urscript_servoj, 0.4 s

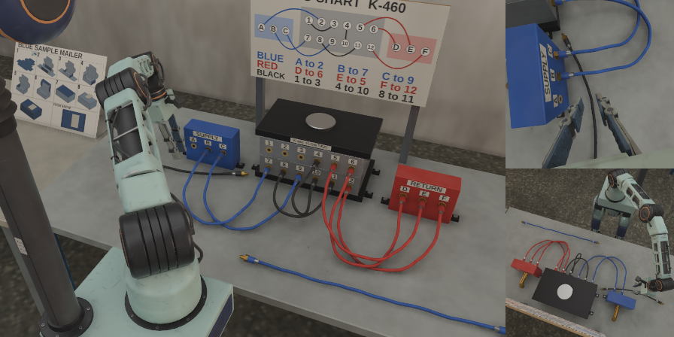R joints -42 71 -25 43 10 76 113, 608 305 938, 2 -27 -96, -99 -11 1, 31. Torso joints 436. Base. Camera -427 -351 1782, 74 29 -61, 37 -93 0
servoj([-0.7377, 1.2377, -0.4334, 0.7493, 0.1736, 1.3187, 1.9657])
rq_move(198)
set_torso([0.436])
set_base([0.000, 0.000, 0.0000])

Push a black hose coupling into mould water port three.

servoj([-0.7023, 1.2533, -0.3857, 0.8114, 0.2367, 1.1941, 1.9670])
rq_move(210)
set_base([0.000, 0.000, -0.0001])
